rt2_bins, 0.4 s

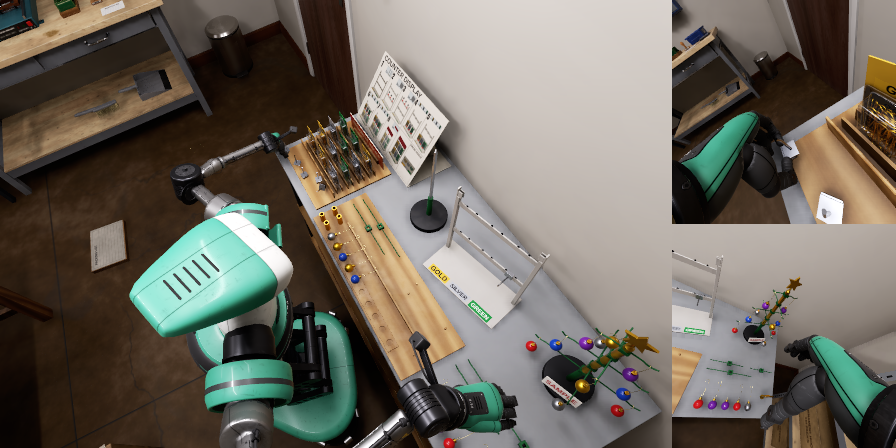R 506 -309 433, 0 0 -100, 100 0 0, 96, tips 15 -12 123, 21 106 124, 4 106 125, -13 107 122, -28 104 102. L 110 758 16, 18 4 -98, 25 -97 1, 9, tips 18 -29 107, 18 -63 108, 6 -43 64, -10 -41 58, -21 -41 52. Base. Camera 354 -392 1301, -5 51 -86, 98 -12 -13

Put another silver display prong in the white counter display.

0 128 128 128 128 128 128 0 128 128 128 128 128 128 128 128 128 128 128 128 128 128 128 135 120 158 138 132 117 255 128 128 128 128 128 128 128 127 128 127 127 127 128 128 128 128 128 128
